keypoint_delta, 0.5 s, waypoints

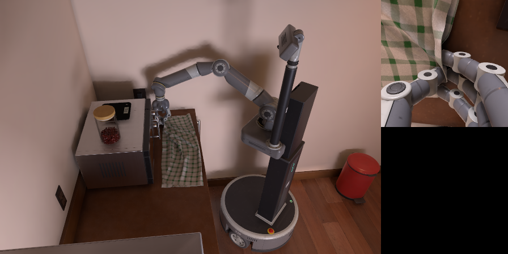R -212 1219 1549, -1 100 0, -98 -1 -22, 0, tips 0 -10 176, 30 -1 176, 0 12 181, -30 -2 175. Camera 2166, -1 64 77, 100 1 0

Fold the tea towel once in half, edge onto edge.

R515469504483501497483499498t500513494i500499500m500486495r500500500
